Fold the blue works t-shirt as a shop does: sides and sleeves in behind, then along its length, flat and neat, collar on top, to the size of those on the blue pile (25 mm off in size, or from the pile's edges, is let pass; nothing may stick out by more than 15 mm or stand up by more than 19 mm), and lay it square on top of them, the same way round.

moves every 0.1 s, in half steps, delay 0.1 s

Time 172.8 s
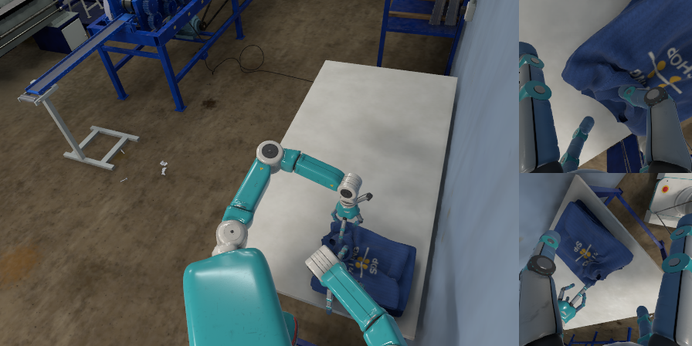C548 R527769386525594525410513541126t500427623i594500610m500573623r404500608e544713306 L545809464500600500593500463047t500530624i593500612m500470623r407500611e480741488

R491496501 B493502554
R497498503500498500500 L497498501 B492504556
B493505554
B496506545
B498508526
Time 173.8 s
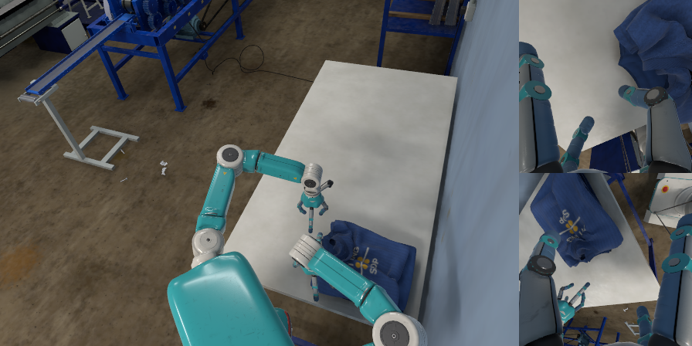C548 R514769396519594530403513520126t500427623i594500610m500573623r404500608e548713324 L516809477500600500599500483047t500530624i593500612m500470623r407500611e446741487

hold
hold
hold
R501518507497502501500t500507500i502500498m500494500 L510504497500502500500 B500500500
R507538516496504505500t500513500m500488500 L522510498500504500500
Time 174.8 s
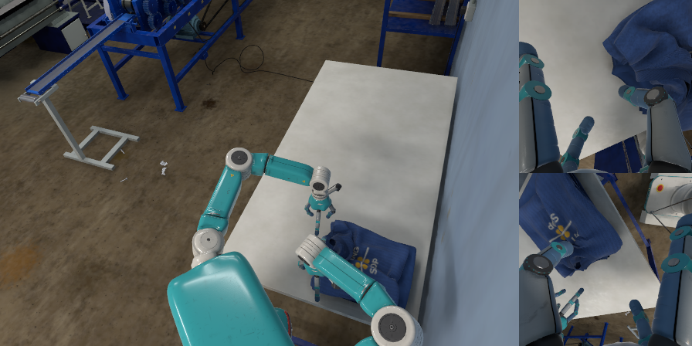C548 R516783402515596524403510524097t500444623i594500610m500554623r404500608e549721329 L524814477500600500597500478047t500530624i593500612m500470623r407500611e453744486

R508546518496506505500t500506500m500489500 L527512498
R508544516496506505500t500507500m500488500 L527510498501504498500
R508544516496504505500t500508500m500488500 L525510497501506498500
R508544518496504505500t500508500m500488500 L525512497500506500500
R508544518496506505500t500508500m500495500 L527512498500506500500
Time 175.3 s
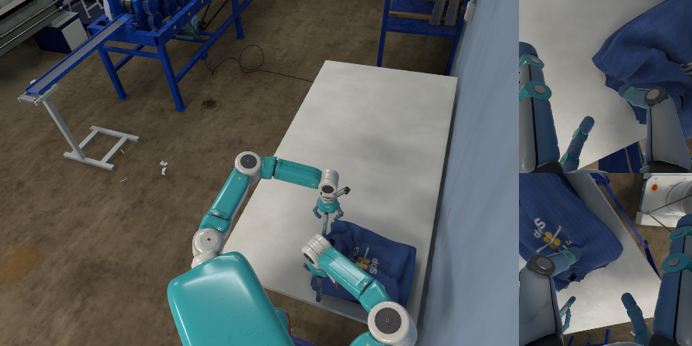C548 R519797407512598519404506528070t500454623i594500610m500538624r404500608e549730335 L531818476500600500596500473047t500530624i593500612m500470623r407500611e460748484

R508544516494506504500t500511500m500494500 L527512498500506500500
R508544516495504502500t500512500 L525510497500506500500
R508544518496504505500t500504499i502500498m500492498r501500501 L525510497501504498500
R506542517496504505500t500513496i500500499m500478492r504500503 L525512497501504498500
R508544516496506505500t500504499i502500498m500495499r500500501 L527512498500506500500
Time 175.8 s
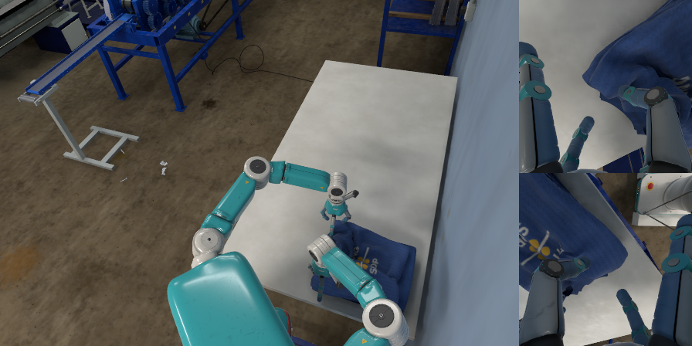C548 R522810412508599513406503533047t500467623i594500611m500528623r404500609e548740340 L539822476500600500595500468047t500530624i593500612m500470623r407500611e468751480

R508546516496506505500t500512497i501500499m500488496r503500502 L527510498500506500500
R508544518496504505500t500497502i503500497m500511504r498500498 L525510497500506500500
R508544518497504503500 L525512497500506500500
R508544516497506503500r498500499 L527512498501504498500
R507542516496506505500i506500495 L525510497501504498500
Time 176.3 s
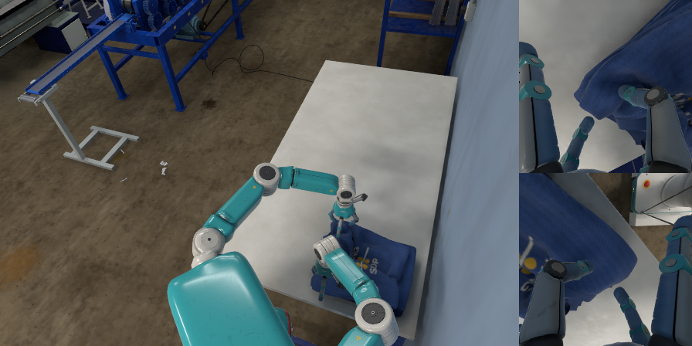C548 R524823417504600508407501537041t500471623i592500612m500526623r405500609e545750345 L546826476500600500593500463047t500530624i593500612m500470623r407500611e475755476

R503526510 L514506497
Ri503500497
Ri502500498
hold
R500498500i502500498r500500499 L498498499
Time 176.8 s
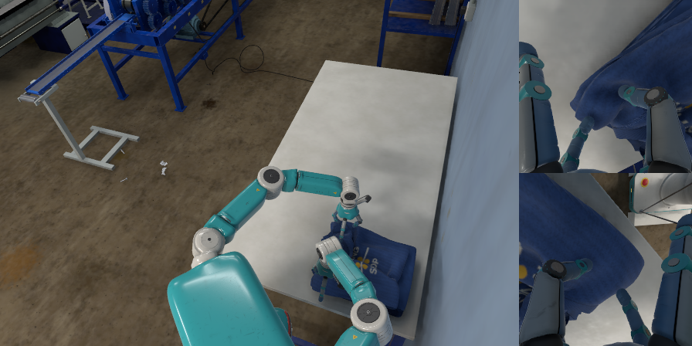C548 R525828418502600507408500539045t500470623i594500610m500529623r404500609e543755347 L549828475500600500592500462047t500530624i593500612m500470623r407500611e479757473

R501508498498500499500i503500497 L500508500
R498518495r499500499 L500518500500502500500
R498522495r498500498 L498524499
R499520497r498500498 L498522499
R498512499r497500497 L498512499
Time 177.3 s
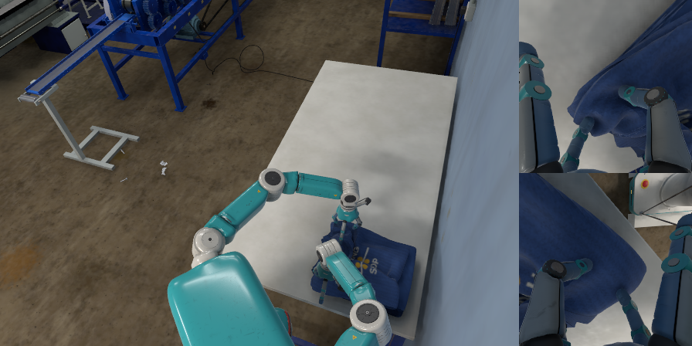C548 R525832418503600506408500539045t500470623i594500610m500529623r406500611e542757347 L549832476500600500592500461047t500530624i593500612m500470623r407500611e479760473

hold
hold
hold
R498498499 L498498499
R498500499 L498500499
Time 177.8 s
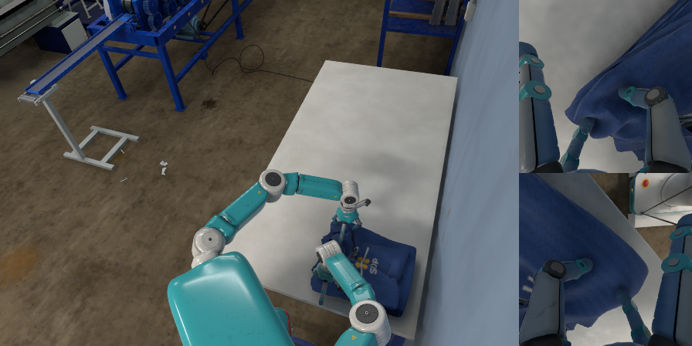C548 R525834418503600506408500539045t500470623i594500610m500529623r407500611e542758348 L549834476500600500592500461047t500530624i593500612m500470623r407500611e479761472

R498502499 L498502499
R498504499 L500504500
L500502500
R498502499 L498502499
R500502500 L498502499
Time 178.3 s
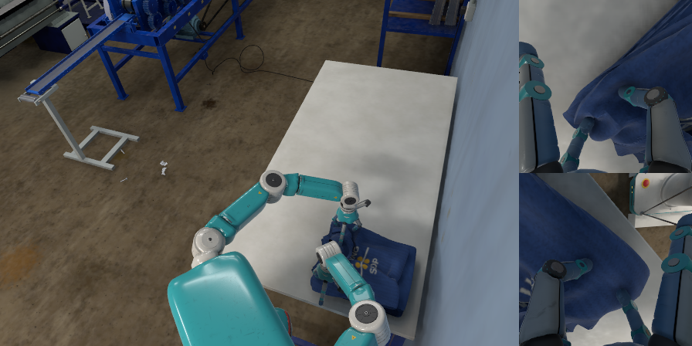C548 R525835418503600506408500539045t500470623i594500610m500529623r406500611e542759348 L549835476500600500592500461047t500530624i593500612m500470623r407500611e480761472

R498504499 L498502499
R498502499 L498502499
R498502499 L498502499
Rm500501500 L499502497
L498502499m500500501
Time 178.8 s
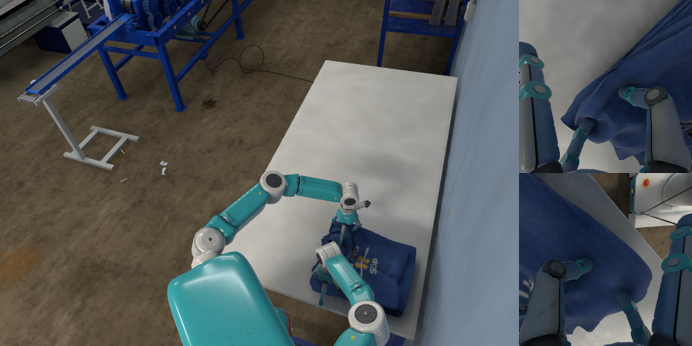C548 R525836418503600506408500539045t500470623i594500610m500529623r406500611e542760348 L549836476500600500592500461046t500530624i593500612m500470623r407500611e480762472

R501500498 L498502499
R500502500m500501500
L500500500t500500499r496500496
R498500499 L500502500
Rm500501500 Lr495500495
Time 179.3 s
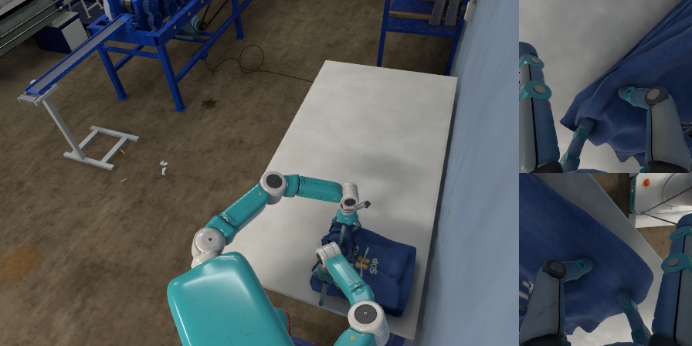C548 R525836418503600506408500539045t500470623i594500610m500529623r406500611e541760348 L549837476500600500592500461046t500530623i593500612m500470623r406500611e480763472

Lr495500495
Lr494500494
Rm500502500 Lr494500494
Lt500500501r496500496
R498500499 Lr499500499
L498500499
Rm500501501
Rt500501500i502500498m500500501r497500498 Lr499500499
Rt500505499i501500499m500494499r499500499 Lm500500499
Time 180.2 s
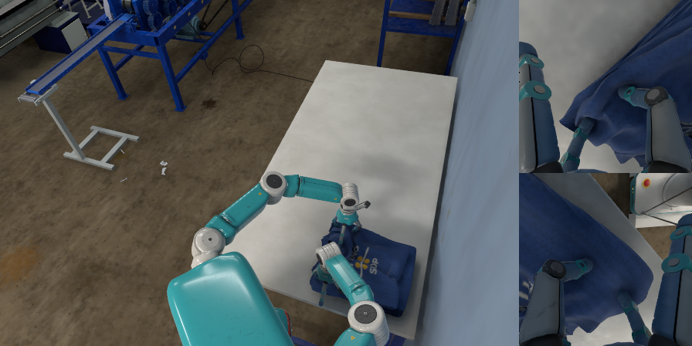C548 R525836418503600506408500539046t500470623i594500610m500530623r406500611e541760348 L549837476500600500592500461046t500530623i593500612m500470623r404500609e480763472

Rt500509498i498500502m500489497r502500502
Rt500509497i495500504m500488496r505500504 Lt500494500m500505500r500500499
R498500499t500508498i494500505m500490497r505500504 L498502499m500504501
R498500499t500506499i494500504m500492498r505500504 Lt500494500
R500500500i495500503r505500504 Lt500494500m500505500
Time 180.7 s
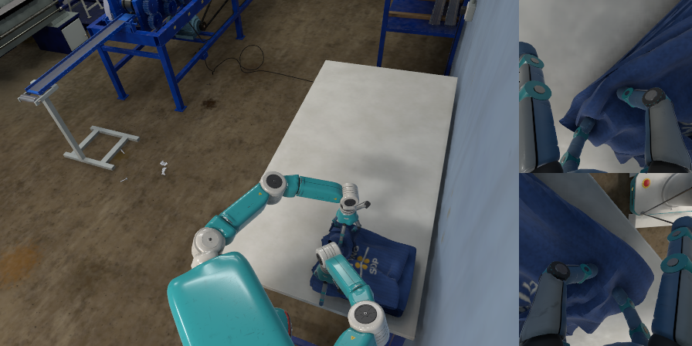C548 R525837418503600506408500539027t500479621i590500614m500520620r409500613e541760348 L549837476500600500592500461041t500527624i593500612m500472623r406500610e480763472

R500500500t500504499i496500503m500495499r506500504 Lt500494500m500506500
Rt500504499i494500503m500496499 Lt500493499m500506499
R498500499t500504499i495500503m500496499 Lt500493499m500507499
Rt500504499i497500501r505500503 Lt500493499
R497502501i497500502r505500503 Lt500494500m500506500
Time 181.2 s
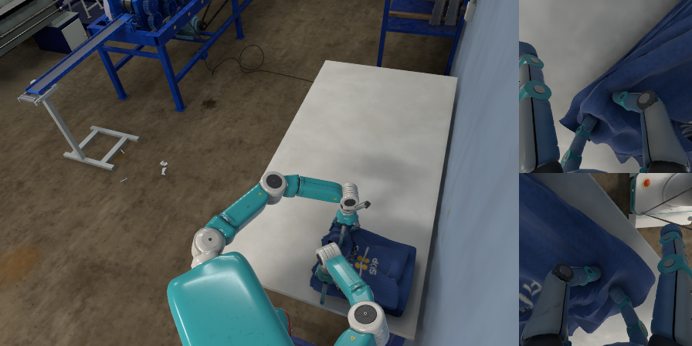C548 R525837418503600506408500539017t500483620i581500619m500514619r414500617e541761348 L549837476500600500592500461031t500520624i593500612m500475623r407500611e480763472

Ri497500502m500497500r505500503 Lt500494500m500506500
R498500499t500503500i496500502 Lt500494500m500506500
R498500499500500500500i499500500r504500502 L498504499t500492499m500507499
Rt500504499m500496499 Lt500498499m500507499
Rt500505499i499500500 L497504501m500508499
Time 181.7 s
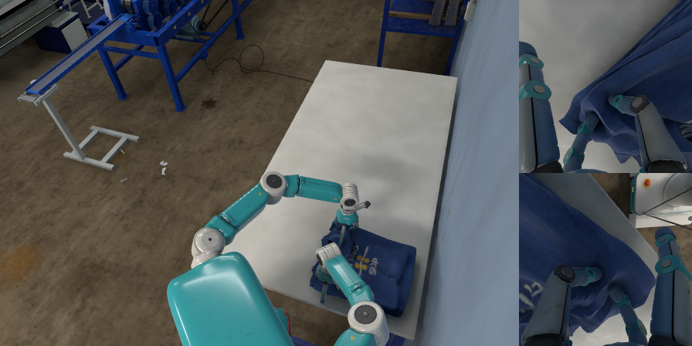C548 R525837418503600506408500539014t500485621i577500621m500513619r418500619e541761348 L549837475501600500592500461020t500514625i593500611m500480624r407500611e480763472

Ri498500501m500496499r504500502 L497502501t500493497m500507497
Rm500496499 Lt500489495i501500499m500511494r499500499
Rt500505498m500495498 Lt500487494i498500502m500513493r502500502
Ri499500500 Li495500504r505500504
Rr503500501 L497502501t500494497i495500504r505500504
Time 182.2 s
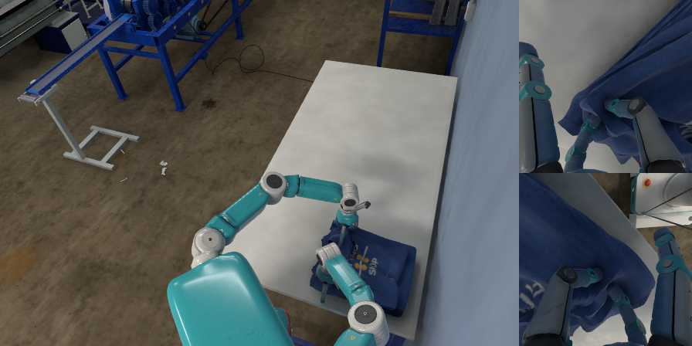C548 R525837418503600506408501539011t500487621i576500622m500511620r420500620e541761348 L549837475500600500592500461006t500507621i592500613m500488621r408500612e480763472

Li495500503r505500504
Rr503500501 Li496500502r505500504
Rr504500502 Li497500502
L497502501i495500503r504500503
Li494500503
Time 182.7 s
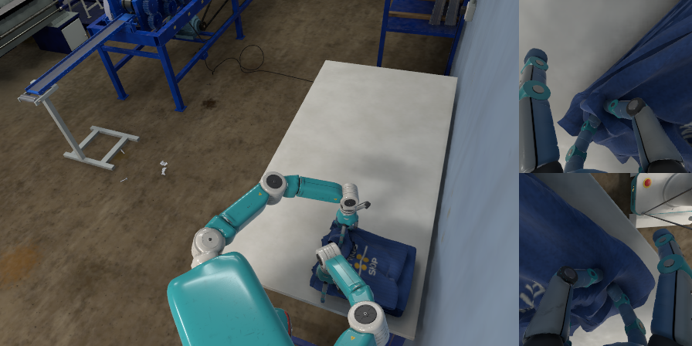C548 R525837418503600506408501539010t500487621i575500622m500511619r421500620e541761348 L549837475500600500592500461004t500506621i585500617m500488621r412500615e480763472

Li496500502
Li497500502
L497504501i496500502
Li497500501
L497502501i499500500
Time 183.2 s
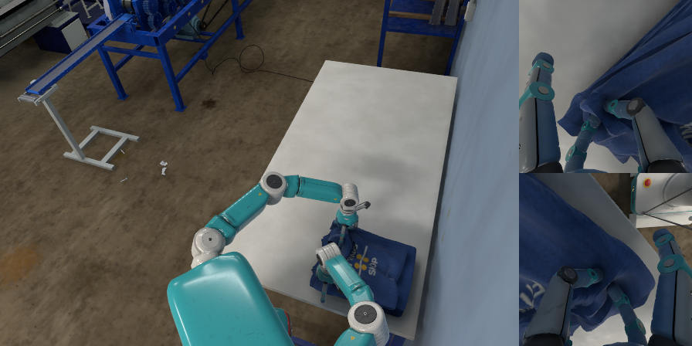C548 R525837418503600506408501539010t500487621i575500622m500511619r422500621e541761348 L549838475500600500592499461004t500506621i579500621m500488621r413500616e480763472

Li499500500
hold
Li498500501
hold
Rt500508496i501500500m500490495r501500500 Lt500491495i501500500m500513493r502500501
